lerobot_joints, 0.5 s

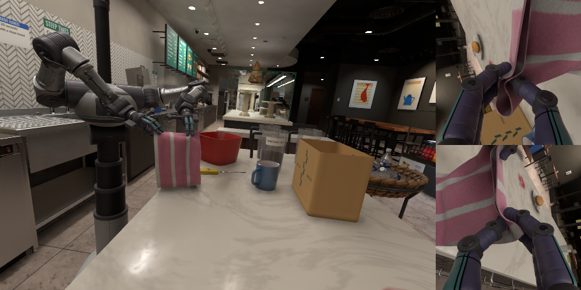R joints 127 -3 42 107 14 46 -14, 424 69 1065, 82 47 -33, 47 -22 85, 0, tips 0 -5 97, 8 1 98, -8 2 98. L joints 117 52 56 110 44 31 -112, 463 155 1061, 80 -31 -52, -47 22 -85, 0, tips 0 4 98, 8 -3 98, -8 -3 98. Torso joints 368. Camera 1007 -164 1176, -76 61 -22, 61 79 8
{"right_j1.pos": 127.5, "right_j2.pos": -2.6, "right_j3.pos": 42.0, "right_j4.pos": 107.0, "right_j5.pos": 14.2, "right_j6.pos": 46.4, "right_j7.pos": -13.7, "right_grip.pos": 0, "right_thumb_x.pos": 0.0, "right_thumb_y.pos": -4.6, "right_thumb_z.pos": 97.2, "right_index_x.pos": 7.6, "right_index_y.pos": 1.4, "right_index_z.pos": 97.8, "right_middle_x.pos": -7.6, "right_middle_y.pos": 2.4, "right_middle_z.pos": 98.2, "left_j1.pos": 116.5, "left_j2.pos": 51.7, "left_j3.pos": 55.8, "left_j4.pos": 110.1, "left_j5.pos": 44.0, "left_j6.pos": 31.4, "left_j7.pos": -112.0, "left_grip.pos": 0, "left_thumb_x.pos": 0.0, "left_thumb_y.pos": 4.1, "left_thumb_z.pos": 97.6, "left_index_x.pos": 7.6, "left_index_y.pos": -2.7, "left_index_z.pos": 98.1, "left_middle_x.pos": -7.6, "left_middle_y.pos": -2.9, "left_middle_z.pos": 98.3, "t1.pos": 368.1}

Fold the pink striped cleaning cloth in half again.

{"right_j1.pos": 116.3, "right_j2.pos": -1.6, "right_j3.pos": 37.2, "right_j4.pos": 96.8, "right_j5.pos": 2.7, "right_j6.pos": 45.8, "right_j7.pos": -12.6, "right_grip.pos": 0, "right_thumb_x.pos": 0.0, "right_thumb_y.pos": 14.4, "right_thumb_z.pos": 85.2, "right_index_x.pos": 7.6, "right_index_y.pos": -13.8, "right_index_z.pos": 89.1, "right_middle_x.pos": -7.6, "right_middle_y.pos": -14.1, "right_middle_z.pos": 89.1, "left_j1.pos": 102.2, "left_j2.pos": 44.2, "left_j3.pos": 61.7, "left_j4.pos": 97.5, "left_j5.pos": 29.4, "left_j6.pos": 27.3, "left_j7.pos": -102.6, "left_grip.pos": 0, "left_thumb_x.pos": 0.0, "left_thumb_y.pos": -16.3, "left_thumb_z.pos": 84.9, "left_index_x.pos": 7.6, "left_index_y.pos": 14.0, "left_index_z.pos": 88.5, "left_middle_x.pos": -7.6, "left_middle_y.pos": 13.9, "left_middle_z.pos": 89.3, "t1.pos": 368.1}
